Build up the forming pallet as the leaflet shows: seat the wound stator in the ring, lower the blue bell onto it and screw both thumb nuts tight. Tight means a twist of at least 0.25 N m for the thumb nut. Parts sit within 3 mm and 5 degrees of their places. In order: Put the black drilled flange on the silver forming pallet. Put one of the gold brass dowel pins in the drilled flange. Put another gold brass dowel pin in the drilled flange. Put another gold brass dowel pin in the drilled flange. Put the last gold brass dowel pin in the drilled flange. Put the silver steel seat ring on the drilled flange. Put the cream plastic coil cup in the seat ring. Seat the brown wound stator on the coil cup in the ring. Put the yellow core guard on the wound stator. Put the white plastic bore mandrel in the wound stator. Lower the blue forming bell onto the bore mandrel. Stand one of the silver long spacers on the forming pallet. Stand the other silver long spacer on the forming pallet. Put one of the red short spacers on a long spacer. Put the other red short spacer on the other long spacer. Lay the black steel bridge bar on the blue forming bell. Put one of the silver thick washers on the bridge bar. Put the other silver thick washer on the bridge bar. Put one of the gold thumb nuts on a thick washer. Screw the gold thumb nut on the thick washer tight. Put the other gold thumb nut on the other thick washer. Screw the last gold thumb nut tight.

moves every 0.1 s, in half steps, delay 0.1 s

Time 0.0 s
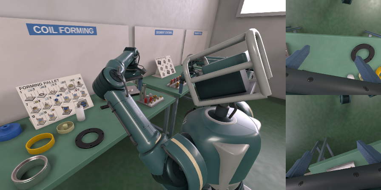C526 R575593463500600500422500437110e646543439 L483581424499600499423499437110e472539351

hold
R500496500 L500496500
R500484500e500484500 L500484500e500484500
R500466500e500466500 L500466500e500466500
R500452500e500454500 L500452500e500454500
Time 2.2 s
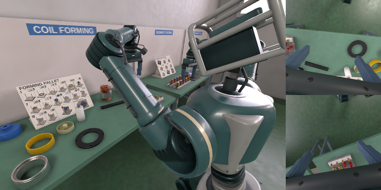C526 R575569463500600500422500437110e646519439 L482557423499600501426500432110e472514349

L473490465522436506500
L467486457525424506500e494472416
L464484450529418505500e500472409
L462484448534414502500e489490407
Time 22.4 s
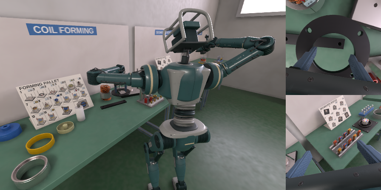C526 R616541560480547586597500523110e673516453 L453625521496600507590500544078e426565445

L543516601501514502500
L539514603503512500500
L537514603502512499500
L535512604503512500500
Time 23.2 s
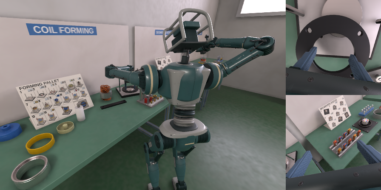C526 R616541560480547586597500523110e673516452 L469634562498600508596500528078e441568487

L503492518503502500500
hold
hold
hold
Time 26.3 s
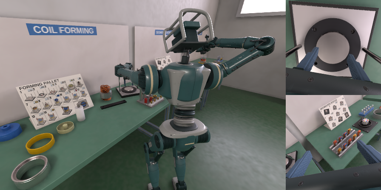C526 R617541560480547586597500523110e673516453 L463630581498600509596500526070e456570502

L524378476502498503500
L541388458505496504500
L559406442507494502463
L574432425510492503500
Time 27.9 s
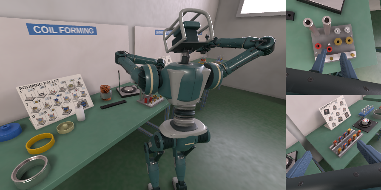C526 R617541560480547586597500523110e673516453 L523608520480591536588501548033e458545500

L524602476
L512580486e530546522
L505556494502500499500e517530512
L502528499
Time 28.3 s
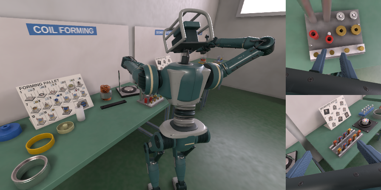C526 R617541560480547586597500523110e673516453 L528627515479591537587501549033e469556509

hold
hold
hold
L496514505
L493532511
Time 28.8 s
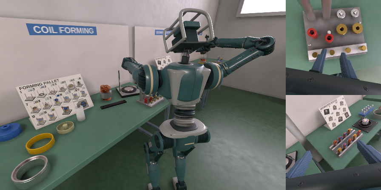C526 R617541560480547586597500523110e673516452 L528629515479590537587500549033e469557510

L493544508
L496548505498498501500
L498538501
L500526500500500500500
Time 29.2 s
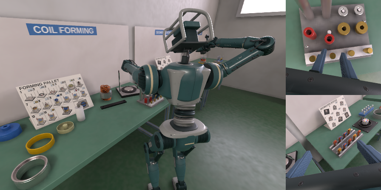C526 R617541560480547586597500523110e673516452 L527638517479591537587500549033e469563510

L500512500
hold
hold
L500500500500500500467
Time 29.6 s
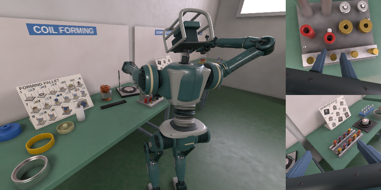C526 R617541560480547586597500523110e673516452 L527641517479591537587500549033e470565510

hold
hold
hold
hold
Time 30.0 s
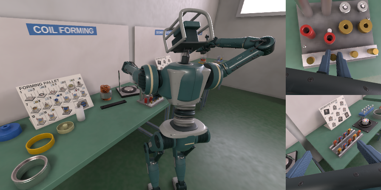C526 R617541560480547586597500523110e673516452 L527641517479591537587500549015e470565510

hold
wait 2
L500486500
L500470500
L500460500e495470496
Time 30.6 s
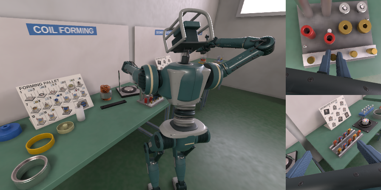C526 R617541560480547586597500523110e673516452 L527639517479591537587500549014e469565510

L498456501e496466495
L498444507e488460491
L494434515499498498500e478456484
L481426540499492498500
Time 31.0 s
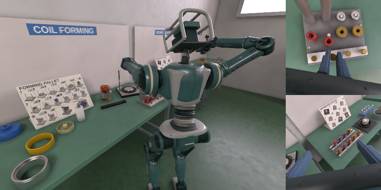C526 R617541560480547586597500523110e673516453 L527628518479591537587500549014e468558509

L469426564500488500500
L463446579500486500500
L461470583500486500500
L467488571501486502500
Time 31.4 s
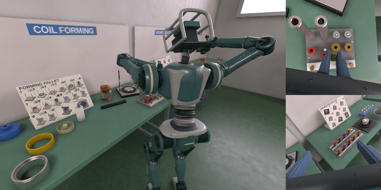C526 R617541560480547586597500523110e673515452 L520616532476591534582500557014e461550504

L473494556503488500500
L468498557503490500500e494498495
L456500567500488500500
L438500580500482500500
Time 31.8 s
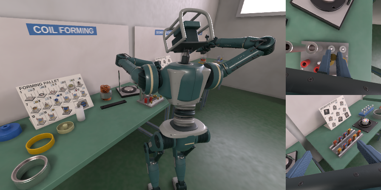C526 R617541560480547586597500523110e673515452 L513614545473591532577500564014e459550502

L423500587500480500500
L410500582500480500500
L402500576503478500500
L403500565503480500500
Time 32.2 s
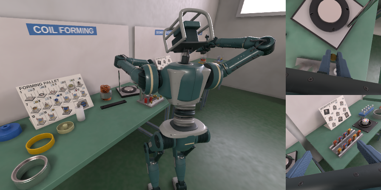C526 R617541560480547586597500523110e673515452 L496615562469591527567501574014e457552501

L409500552501482502500
L425500537500486500500
L438500528500490500500e495502496
L436502529501490502500e498498497
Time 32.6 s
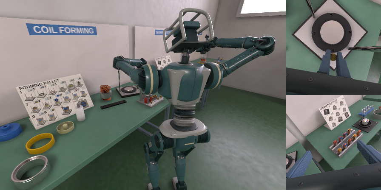C526 R617541560480547586597500523110e673515452 L479615573466591523557501582014e454554500

L424508533501486502500
L409520540502484499500
L401536541500482500500
L416556535501486502500
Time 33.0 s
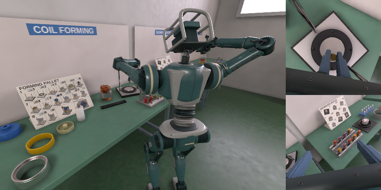C526 R617541560480547586597500523110e673516452 L461618580464591520548500587014e454556500

L442570527501490502500
L470562513
L489544506501498502500
L498522501
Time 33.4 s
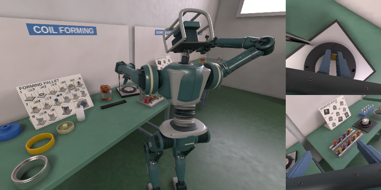C526 R617541560480547586597500523110e673516452 L450630585462591517543501590014e457564503

hold
hold
hold
L488502507
L473506514
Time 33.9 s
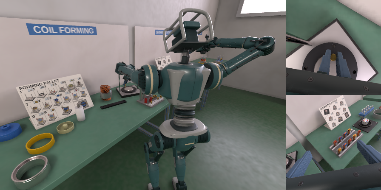C526 R617541560480547586597500523110e673516452 L450632585461591518543501590014e458566503

L469512516
L473516514
L486516508
L494514502
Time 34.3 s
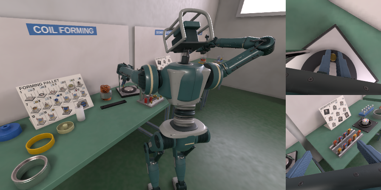C526 R617541560480547586597500523110e673516452 L445634588462591517543501590014e460568505

L500512500
L500512500
hold
hold
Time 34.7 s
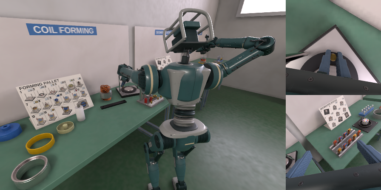C526 R617541560480547586597500523110e673516452 L444637588461591518543501590014e461570505

hold
L500510500
L500518500
L500522500
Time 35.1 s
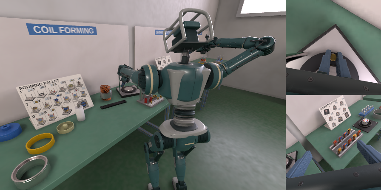C526 R617541560480547586597500523110e673516453 L444639588461591518543501590014e461571506

L500518500
hold
hold
hold
L500506500500500500510
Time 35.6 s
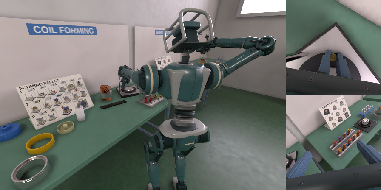C526 R617541560480547586597500523110e673516452 L444641588461590518543501590014e462572506

hold
hold
hold
L499494498
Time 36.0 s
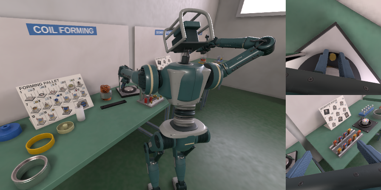C526 R617541560480547586597500523110e673516452 L444641588461590518543500590024e462573506

L499480498
L500464500
L502456499
L506446498500504500500
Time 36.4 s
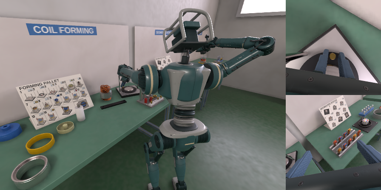C526 R617541560480547586597500523110e673516453 L444637588461590518543500590024e461570505

L516430495500508500500
L541420488500520500500
L573422479503536500500
L592436472504550502509
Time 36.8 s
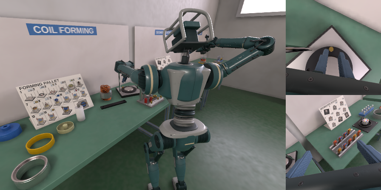C526 R617541560480547586597500523110e673516453 L450622586463590522552500585024e456562502

L603458466504556502500e466466466
L598478470504552502500e478474474
L582492475504544502500
L570498479501538502500
